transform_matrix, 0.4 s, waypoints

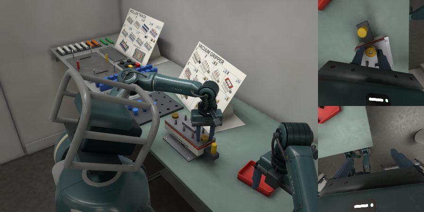R 375 -282 200, 0 0 -100, 0 -100 0, 110. L 491 101 95, 1 0 -100, -83 55 0, 38. Base. Camera -160 -534 821, 48 69 -54, 82 -57 -1
right matrix: 1.000 0.000 0.000 0.375 0.000 -1.000 0.000 -0.282 0.000 0.000 -1.000 0.200; gripper: 0.110
left matrix: -0.554 -0.833 0.007 0.491 -0.833 0.554 0.002 0.101 -0.006 -0.005 -1.000 0.095; gripper: 0.038
base: 0.000 0.000 0.000

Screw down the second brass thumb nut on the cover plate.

left matrix: -0.896 -0.443 0.003 0.490 -0.443 0.896 0.002 0.100 -0.003 0.001 -1.000 0.096; gripper: 0.023
